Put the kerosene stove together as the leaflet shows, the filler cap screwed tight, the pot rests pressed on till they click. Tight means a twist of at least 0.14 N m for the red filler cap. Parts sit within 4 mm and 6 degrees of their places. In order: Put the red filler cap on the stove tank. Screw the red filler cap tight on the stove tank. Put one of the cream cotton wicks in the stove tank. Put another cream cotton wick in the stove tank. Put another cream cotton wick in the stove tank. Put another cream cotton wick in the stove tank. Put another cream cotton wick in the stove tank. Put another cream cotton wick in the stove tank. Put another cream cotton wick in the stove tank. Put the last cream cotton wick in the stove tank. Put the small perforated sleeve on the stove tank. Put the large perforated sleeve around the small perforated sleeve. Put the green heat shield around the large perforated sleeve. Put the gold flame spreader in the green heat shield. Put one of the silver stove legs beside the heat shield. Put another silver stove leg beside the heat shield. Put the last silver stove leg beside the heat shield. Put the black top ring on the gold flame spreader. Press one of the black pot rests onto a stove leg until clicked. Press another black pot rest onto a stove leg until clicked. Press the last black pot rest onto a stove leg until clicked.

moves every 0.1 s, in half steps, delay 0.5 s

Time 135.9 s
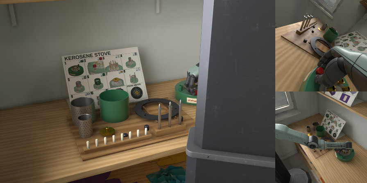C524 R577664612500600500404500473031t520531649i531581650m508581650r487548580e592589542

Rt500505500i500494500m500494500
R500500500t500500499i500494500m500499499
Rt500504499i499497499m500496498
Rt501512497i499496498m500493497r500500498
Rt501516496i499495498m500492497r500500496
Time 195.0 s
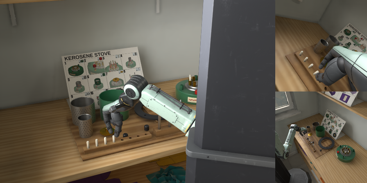C524 R476667516500600500435500576006t520538648i521574650m508552590r486549580e573635460

Rt500504500i501494500
hold
Rt500504500i501494500
Rt500504500i500494500
Rt499500500i500498499
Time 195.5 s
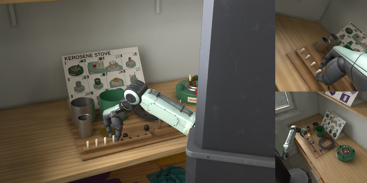C524 R476670516499600500435500576006t520538648i521574650m508552590r486549580e574635459

Rt500504499i500495498m500500499r500500499
Rt501508497i501492496m500500496r500500496
R500498500t501510497i501490497
R500480500i502491497m500500496r500500496
R503460503t501510498i502490497m500500496r500500497
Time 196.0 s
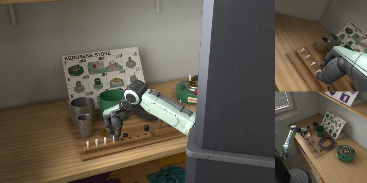C524 R476670516499600500435499576000t520541649i522567651m508552590r486549580e574635459

R518448518501504498500m500500496r500500497
R538446539501508498500t501509497m500500496r500501497
R554452557498512499500
R566460570498516499500m500500496r500501497
R569464574500516500500
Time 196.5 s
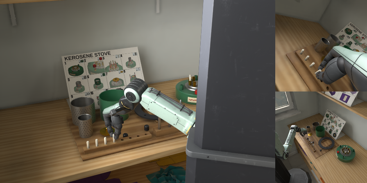C524 R476667516499600500435499576000t520542648i522566650m508552585r486549575e574635460

R570464572501516498500m500501497r500501497
R572464573501516498500
R571464575501518498500
R571466575501518498500
R571466575501516498500
